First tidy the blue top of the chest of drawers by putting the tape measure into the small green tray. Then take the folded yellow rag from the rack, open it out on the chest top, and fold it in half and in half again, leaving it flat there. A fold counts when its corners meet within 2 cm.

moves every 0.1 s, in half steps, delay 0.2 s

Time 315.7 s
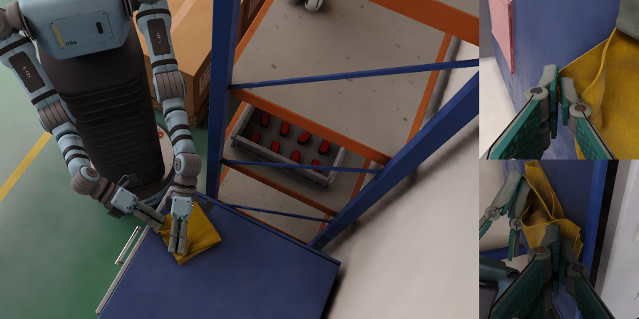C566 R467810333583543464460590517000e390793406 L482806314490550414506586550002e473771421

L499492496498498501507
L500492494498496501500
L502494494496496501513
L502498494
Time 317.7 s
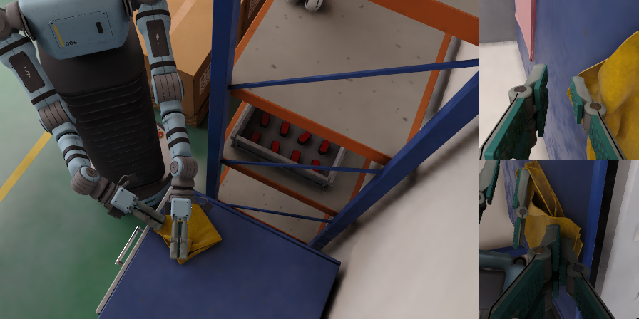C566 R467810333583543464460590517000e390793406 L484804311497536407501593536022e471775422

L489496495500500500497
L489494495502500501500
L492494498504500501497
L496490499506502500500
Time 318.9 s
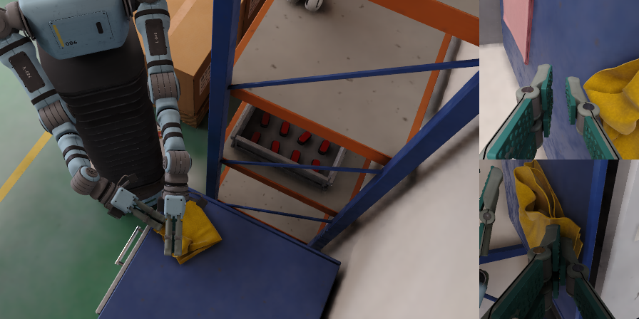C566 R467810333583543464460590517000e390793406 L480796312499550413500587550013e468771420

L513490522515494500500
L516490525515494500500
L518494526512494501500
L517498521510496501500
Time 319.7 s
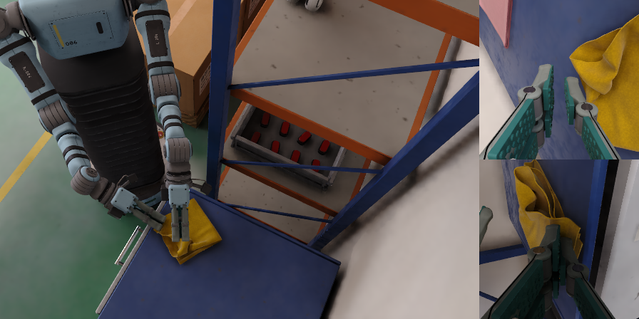C566 R467810333583543464460590517000e390793406 L485792321505562422495578562013e469775421

hold
hold
hold
L500504506
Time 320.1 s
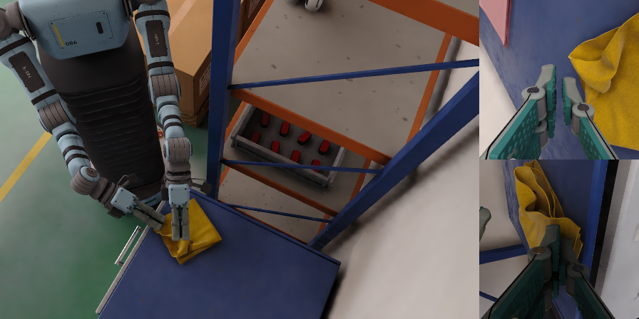C566 R467810333583543464460590517000e390793406 L485792320505562422495578562006e469775421

L498508514502502501500
L494512523
L492516529504502501494
L492520529504504501500
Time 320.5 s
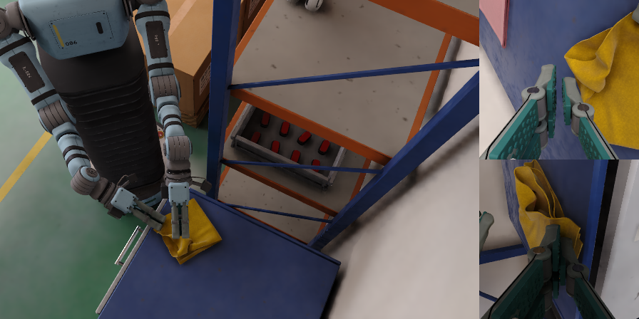C566 R467810333583543464460590517000e390793406 L484793323504562422496578562006e469777422

L493522525
L495524517502504499500
L494524513
L496526507502502501500
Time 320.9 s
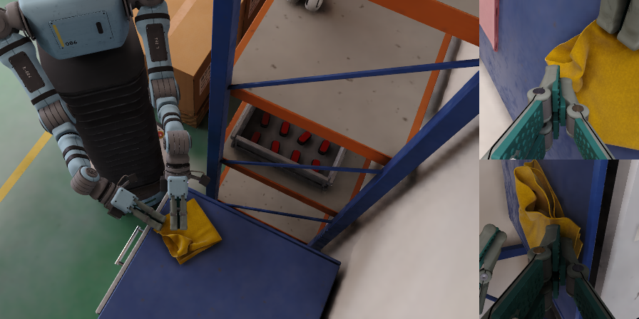C566 R467810333583543464460590517000e390793406 L483797329503564423497577563000e468785425

L495528505499502502500
L496530501498502501500
L494530500496502499500
L494526498496502499500
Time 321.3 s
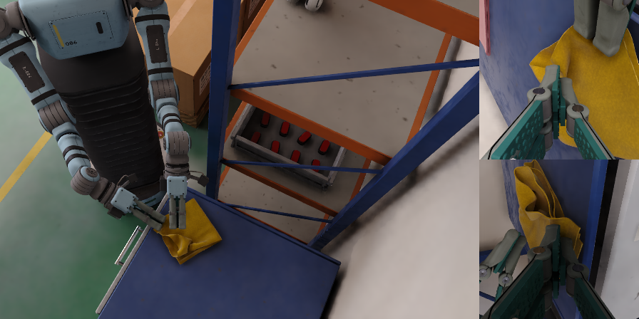C566 R467810333583543464460590517000e390793406 L482803330501563423498577563000e466791428

L495520497
L498512491498500501500
L499510487496500501500
L503506482494500500500
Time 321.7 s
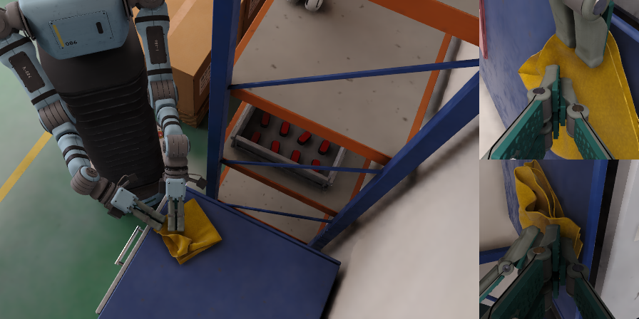C566 R467810333583543464460590517000e390793406 L481807329501562421499579562000e466793429

L505502481492498500500
L508500477492496500500
L507502473492496500500
L508500471490496499500
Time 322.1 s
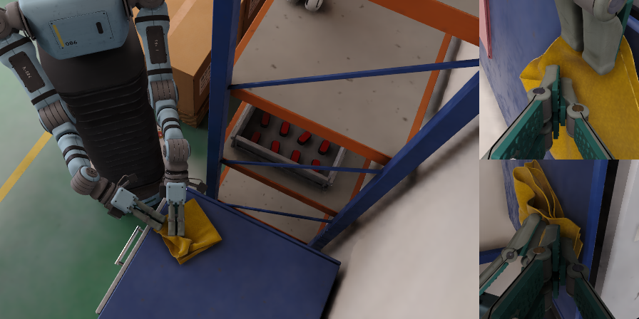C566 R467810333583543464460590517000e390793406 L481808326501558419498581558000e466792429

L509500473490496499500
L509500475490496497500
L509502475492496498500
L508500477490494499500
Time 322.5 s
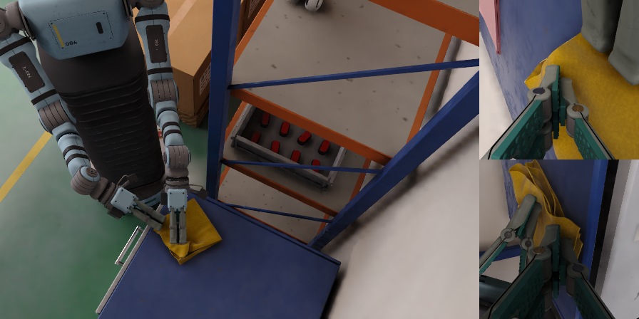C566 R467810333583543464460590517000e390793406 L483808320504552415497585552000e467788427

L510498480490494499500
L507500481488496499500
L507500481488496499500
L507500481490496499500
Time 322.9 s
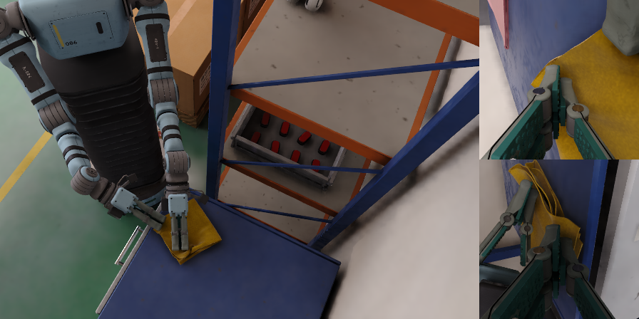C566 R467810333583543464460590517000e390793406 L484808316507547412496588547000e467786425

L507498481490494499500
L507498483488494499500
L508498486490496499500
L507498489492496498500
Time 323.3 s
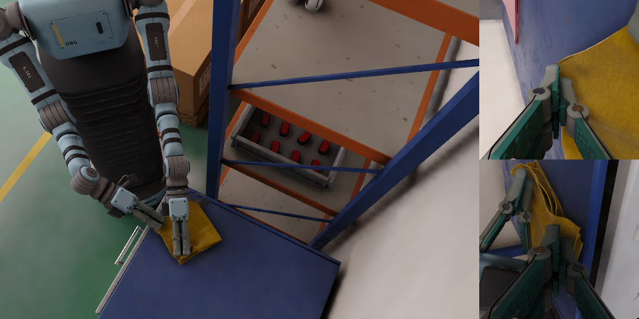C566 R467810333583543464460590517000e390793406 L486808312511539409495592539000e467781423

L506500493494496498500
L501500496
hold
hold
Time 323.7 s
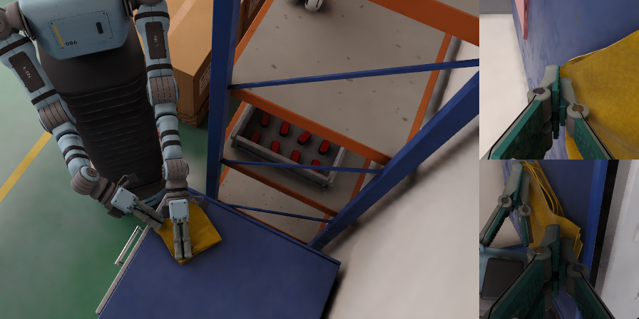C566 R467810333583543464460590517000e390793406 L486808311513535407495594534000e467778422

hold
L502498499
L502496499
L501490498502502501500
L501486498
L501482498502500501500
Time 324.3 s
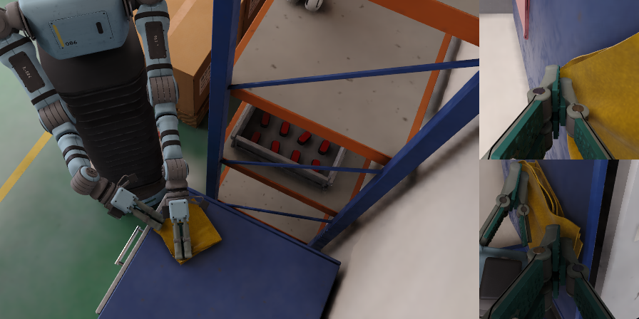C566 R467810333583543464460590517000e390793406 L486807311513535407495594535000e467778422

L502480499
L501478502506500502500
L500474506512502501500
L501472511514502502500
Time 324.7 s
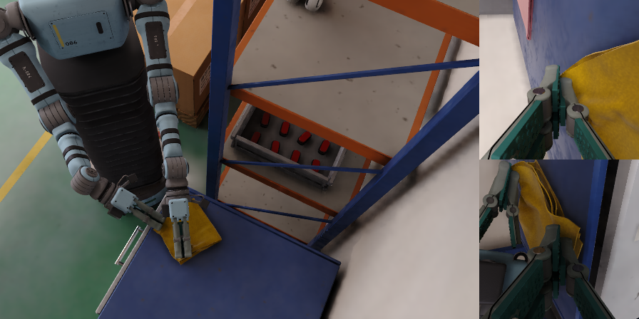C566 R467810333583543464460590517000e390793406 L486804311512536408495593536000e467778422

L502470515516502502500
L503472519516502502500
L503476521518502503510
L503478526518502503507
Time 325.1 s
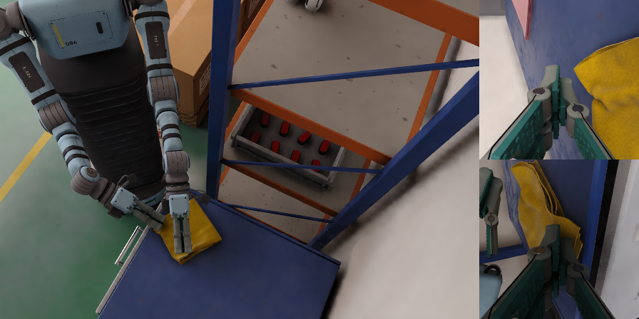C566 R467810333583543464460590517000e390793406 L487797313511546412494589546000e468778422

L505480528518502501507
L508484531520502501500
L510486532520502503504
L509490527516502502500
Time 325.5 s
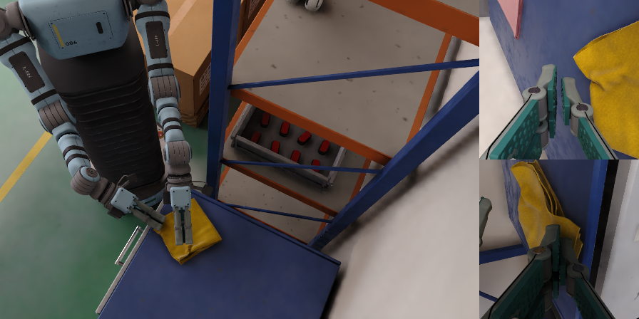C566 R467810333583543464460590517000e390793406 L487792319509557418494582556006e469777422

L505494520510502501500
L503498511
L501500502504500501500
hold
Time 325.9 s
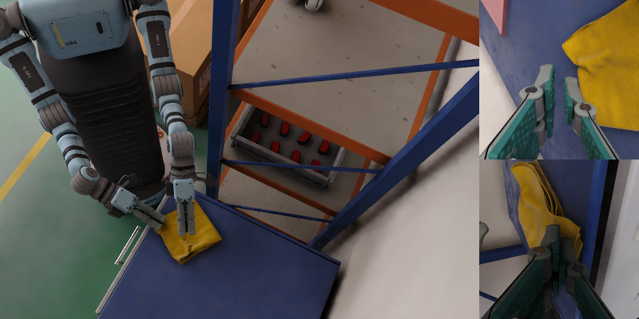C566 R467810333583543464460590517000e390793406 L489790325508564423493577564008e470777422

hold
L499510498500502500500
L497520497498504499503
L493532494498506499503
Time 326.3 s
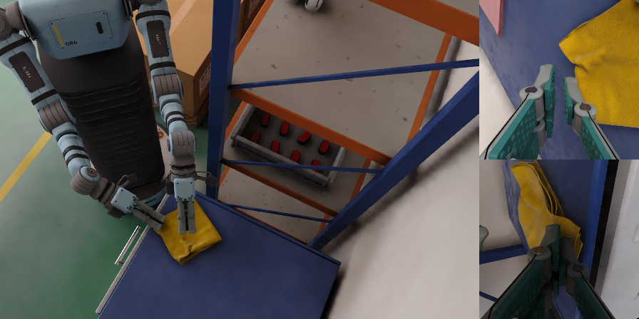C566 R467810333583543464460590517000e390793406 L489790325507565424493576565008e470776422

L494538492498508499490
L493540494498508499500
L495542497498508501500
L497540497498508501500
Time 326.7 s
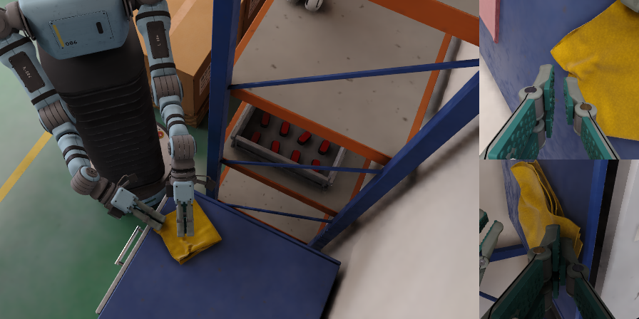C566 R467810333583543464460590517000e390793406 L487797324504564423496577564000e470779423

L497536497
L498532499498504499500
L498530499
L500524500498502499500
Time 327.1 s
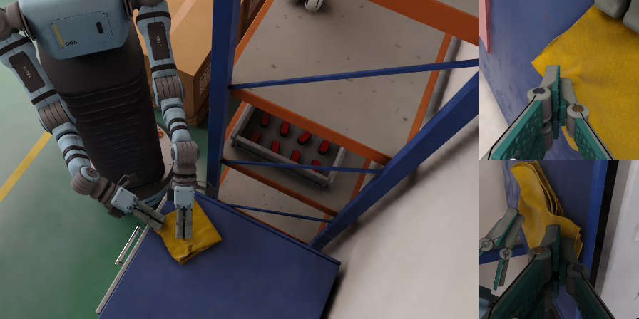C566 R467810333583543464460590517000e390793406 L486805323500563422499578563000e471782425

L501520498
L501516498
L501512498
L500508500
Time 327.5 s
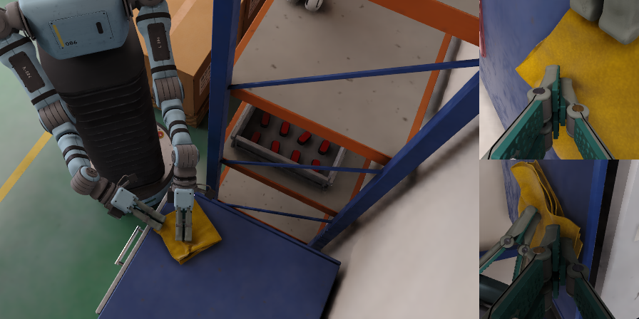C566 R467810333583543464460590517000e390793406 L486809323500562422500578562000e471784425

hold
L502506501500496500500
L503506503502494501500
L505506505502492501500
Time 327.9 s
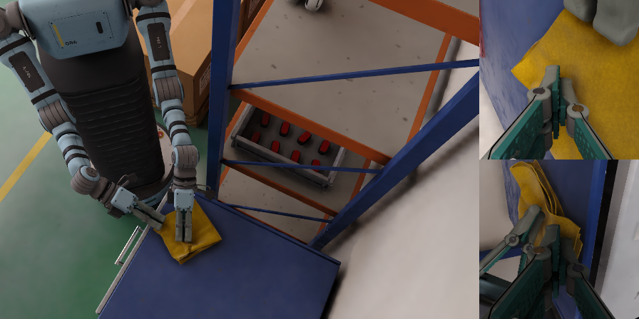C566 R467810333583543464460590517000e390793406 L486810323500562421500579562000e470785426

L506506508502492501500
L506506510502490501500
L505508512502486501500
L505508512502484501500
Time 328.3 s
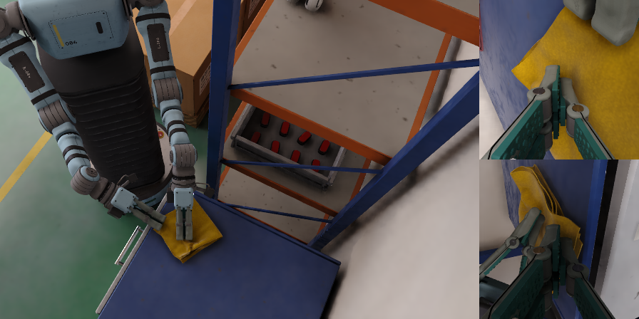C566 R467810333583543464460590517000e390793406 L487810325504562421496579562000e469788427

L507506514502484501500
L507506514502486501500
L505506512502488501500
L503506511502488501500
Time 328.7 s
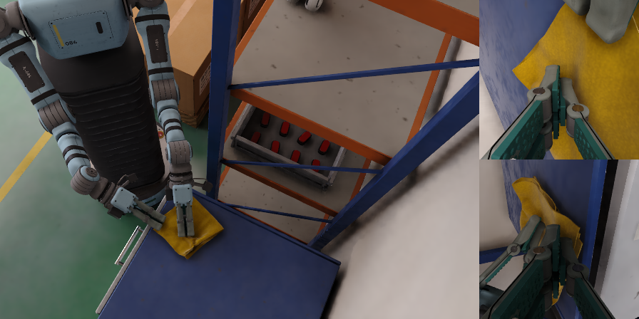C566 R467810333583543464460590517000e390793406 L488810328512562422490579561000e466792429

L504506509502488501500
L503506505501492498500
L501506502502494499500
L502500501
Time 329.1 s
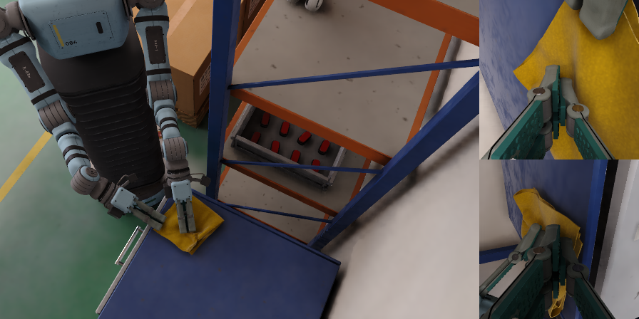C566 R467810333583543464460590517000e390793406 L488810330518562423485579560000e464794429

L502494499502500501500
L502482499
L501474498500502500500
L501472496498504499500
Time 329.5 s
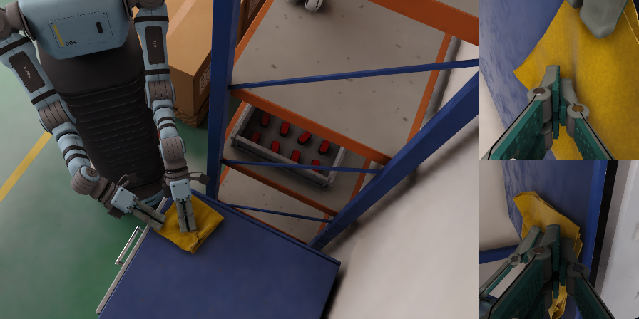C566 R467810333583543464460590517000e390793406 L489809331519562424485578560000e464793429

L505474491496504499500
L510474484494504498500
L514476479494504500500
L516478473494504500500
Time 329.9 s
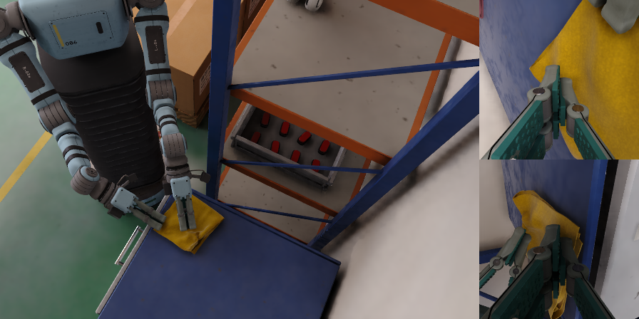C566 R467810333583543464460590517000e390793406 L489803330518560422486580559000e465791428

L517476469494504498500
L515480475496504499500
L513486481
L507494489498500499500
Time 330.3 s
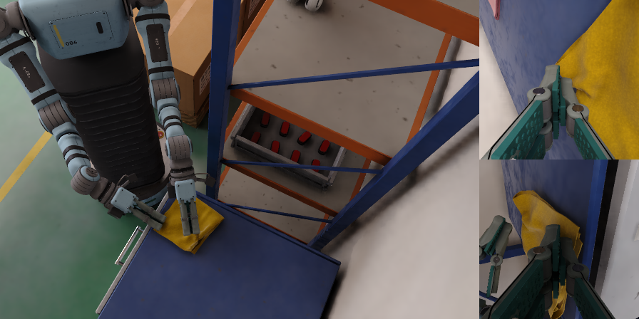C566 R467810333583543464460590517000e390793406 L492798324516557420489582556000e469784425

L503498495498500499500
hold
hold
hold
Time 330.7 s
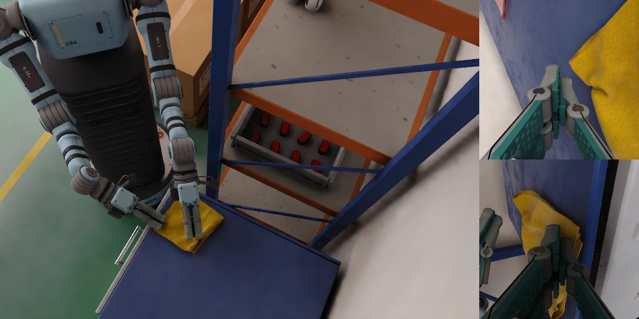C566 R467810333583543464460590517000e390793406 L493797322515556419489583555000e470782424

hold
L494506498
L488512497
L484516498
L482520497498498499500
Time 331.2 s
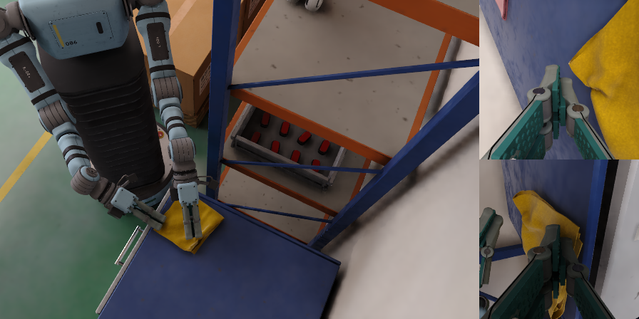C566 R467810333583543464460590517000e390793406 L492798322515556419489583555000e469783424

L485522496
L489522495498498499500
L495520497498498499500
L497518495
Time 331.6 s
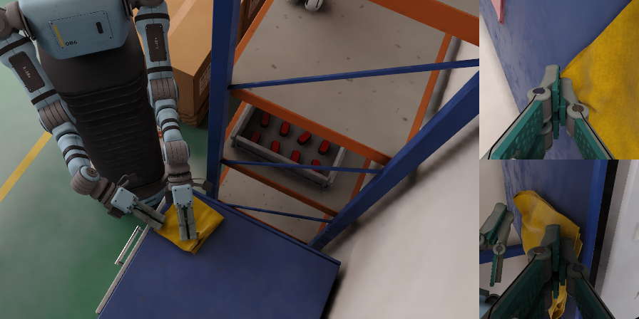C566 R467810333583543464460590517000e390793406 L489802322517555418489583554000e466786425

L502516492496498499500
L506514487496496499500
L508512486494496498500
L508510486494498498500
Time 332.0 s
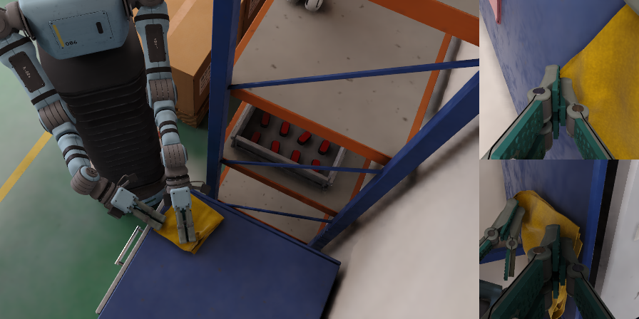C566 R467810333583543464460590517000e390793406 L489805321518553417488585552000e466786425

L510508484492498498500
L513506483492498498500
L512508485492498498500
L512508485492500498500
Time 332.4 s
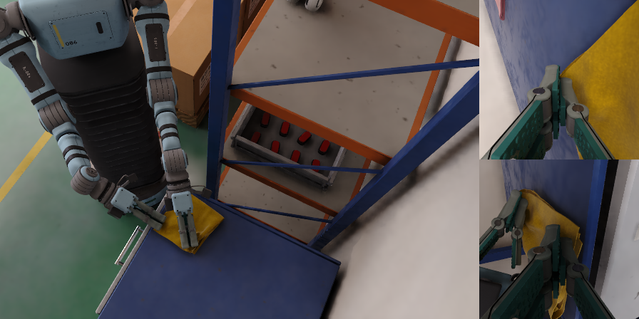C566 R467810333583543464460590517000e390793406 L491806318520550416488587548000e466785425

L510510486492500498500
L509512488492500498500
L508512492494500500500
L505512495496500501500
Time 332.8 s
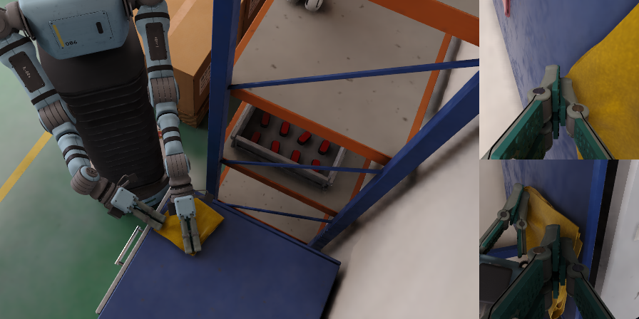C566 R467810333583543464460590517000e390793406 L493809315521544413490590543000e468781424

L503512497
L503512497498500499500
hold
hold
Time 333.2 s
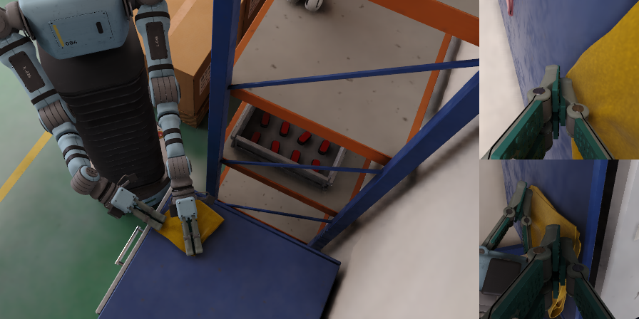C566 R467810333583543464460590517000e390793406 L494810314521541411490591540000e468780423

L503512497
hold
L502508499
L502504499
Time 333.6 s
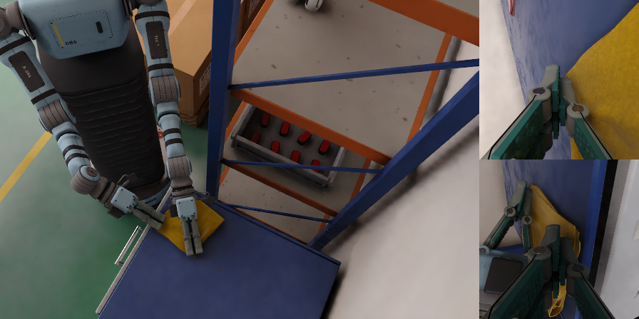C566 R467810333583543464460590517000e390793406 L494810314521540411490591539000e468780423

L502496499
L502488499
L501478498
L501474498502500501500
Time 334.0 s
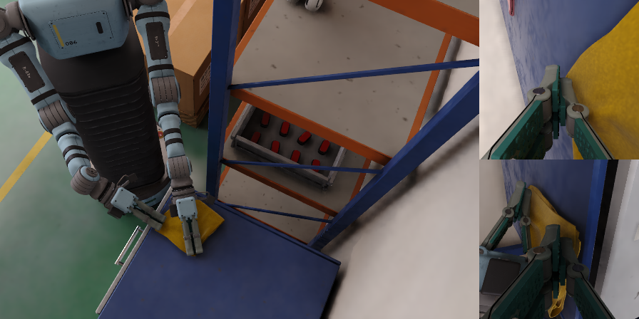C566 R467810333583543464460590517000e390793406 L494809314521541411490591540000e468781424

L501476502506502500500
L502478507510502501500
L501478511512504503500
L502476517512504503500
